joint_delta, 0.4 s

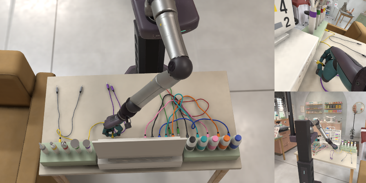R joints 1 93 -34 89 34 -14 80, 464 -331 828, 36 -8 -93, -21 -98 0, 0, tips 18 35 106, 19 55 108, 6 45 63, -10 43 56, -22 42 51. Torso joints 910. Base. Camera 1097 -319 2581, -44 8 -90, 22 98 -1

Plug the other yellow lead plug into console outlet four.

R497497487488494540484500t501520488i505480485m500500500r500499500l501500500 B500500500
